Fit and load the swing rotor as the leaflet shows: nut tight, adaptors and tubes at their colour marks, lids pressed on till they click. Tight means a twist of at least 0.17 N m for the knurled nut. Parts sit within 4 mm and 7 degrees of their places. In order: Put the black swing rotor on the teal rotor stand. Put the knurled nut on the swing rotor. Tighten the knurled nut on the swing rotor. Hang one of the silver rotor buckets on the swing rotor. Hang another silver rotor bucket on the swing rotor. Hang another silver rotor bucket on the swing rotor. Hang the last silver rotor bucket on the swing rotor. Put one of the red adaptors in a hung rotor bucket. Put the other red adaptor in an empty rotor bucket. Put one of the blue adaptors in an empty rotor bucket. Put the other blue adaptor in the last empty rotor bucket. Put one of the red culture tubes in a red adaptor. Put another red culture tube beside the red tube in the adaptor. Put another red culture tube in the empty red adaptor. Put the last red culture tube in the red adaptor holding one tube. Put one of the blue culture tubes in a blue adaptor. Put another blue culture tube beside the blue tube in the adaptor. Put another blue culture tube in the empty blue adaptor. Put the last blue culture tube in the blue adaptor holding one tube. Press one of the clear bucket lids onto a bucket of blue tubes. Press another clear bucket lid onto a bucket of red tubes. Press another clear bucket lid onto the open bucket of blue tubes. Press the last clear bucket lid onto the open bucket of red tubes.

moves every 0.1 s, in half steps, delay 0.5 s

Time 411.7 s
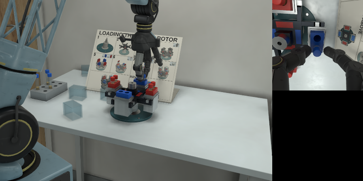C520 R512592542502600504539496592025t500474676i530620661m500523678r470625657e459473448

R493456501
R484448506
R464456511
R441474518
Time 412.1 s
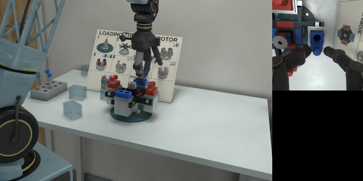C520 R512590542502600504539496592025t500474676i530624657m500523678r470625657e458472448

R422490524
R415498525
R414504524
R412504525
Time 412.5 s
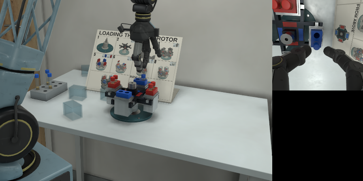C520 R508580543502600504539496592025t500474676i530625657m500523678r470625657e454471445

R412504525
R414502527
R414502527
R412504528
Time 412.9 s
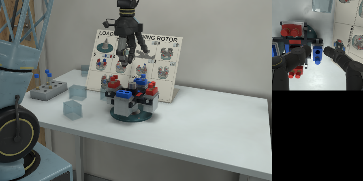C520 R490579548503600504539496592025t500474676i530625657m500523678r470625657e449469445

R412504528501498501500
R414504527
R412504525
R412504525
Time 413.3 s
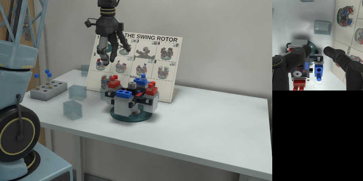C520 R471580554503600503539496592025t500474676i530625657m500523678r470625657e444469447

R414504524
R414502524
R412502525
R412504525
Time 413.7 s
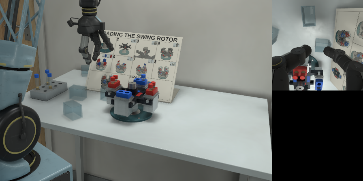C520 R452581560502600504538496592025t500474676i530625657m500523678r470625657e441469450

R415504525
R420506521
R427512520503498500500
R435518518
